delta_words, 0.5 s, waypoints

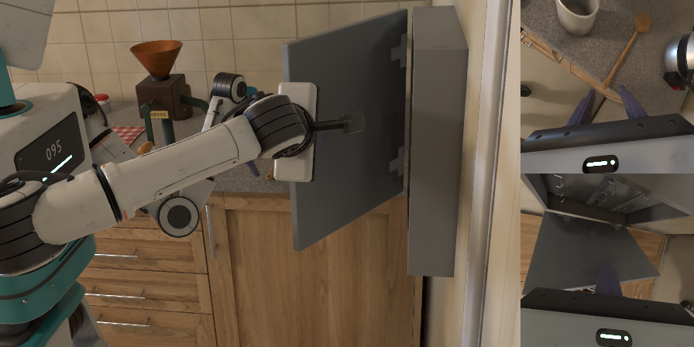R 64 369 915, 26 42 87, -12 91 -40, 0. L -34 629 1430, 24 88 40, 77 -43 47, 57. Camera 689, -3 42 91, 100 7 0

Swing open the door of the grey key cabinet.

R left 10 away 10 cw 1 open 1 L right 1 down 1 away 6 cw 3 tipleft 2
